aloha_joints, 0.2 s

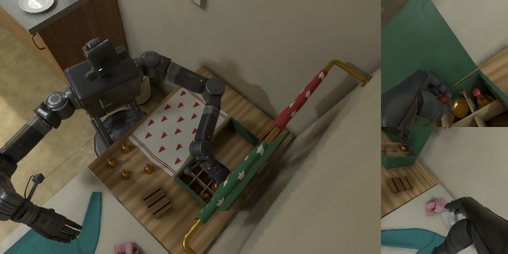R joints 102 65 -54 87 95 -92 -8, 520 -381 1062, 0 0 -100, 85 52 0, 96, tips 15 -12 123, 21 106 124, 4 106 125, -13 107 122, -28 104 102. L joints 96 37 -84 88 41 -74 71, 684 210 885, 21 5 -98, -94 -26 -22, 4, tips 15 -36 124, 23 -53 125, 5 -55 125, -10 -43 56, -22 -42 51. Torso joints 181. Base. Camera 784 -97 2052, -32 28 -91, 54 84 7
[1.669, 0.650, -1.462, 1.527, 0.712, -1.293, 1.239, 0.04, 0.015, -0.036, 0.124, 0.023, -0.053, 0.125, 0.005, -0.055, 0.125, -0.010, -0.043, 0.056, -0.022, -0.042, 0.051, 1.784, 1.142, -0.943, 1.514, 1.655, -1.602, -0.138, 1.00, 0.015, -0.012, 0.123, 0.021, 0.106, 0.124, 0.004, 0.106, 0.125, -0.013, 0.107, 0.122, -0.028, 0.104, 0.102, 0.181, 0.000, 0.000, 0.000]

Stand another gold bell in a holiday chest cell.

[1.657, 0.653, -1.464, 1.530, 0.700, -1.285, 1.245, 0.00, 0.016, -0.046, 0.120, 0.022, -0.049, 0.123, 0.005, -0.049, 0.121, -0.011, -0.042, 0.056, -0.022, -0.042, 0.051, 1.784, 1.142, -0.943, 1.514, 1.655, -1.602, -0.138, 1.00, 0.015, -0.012, 0.123, 0.021, 0.106, 0.124, 0.004, 0.106, 0.125, -0.013, 0.107, 0.122, -0.028, 0.104, 0.102, 0.181, 0.000, 0.000, 0.000]
